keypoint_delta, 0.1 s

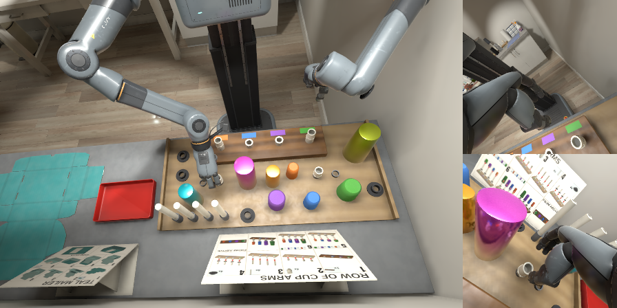R -173 829 321, 0 100 1, 9 1 -100, 50, tips 17 13 123, 27 80 125, 6 80 125, -13 40 67. L 191 678 542, -1 100 -2, 9 -2 -100, 42, tips 17 -17 123, 26 -76 124, 6 -77 125, -13 -40 67. Base. Camera 948, -12 89 43, 99 14 0

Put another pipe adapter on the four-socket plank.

R500516500500500494500499503t500500500i500500500r500500500 L500500500500500496500500505t501500500i500500500m500500500r500500499 B500500500
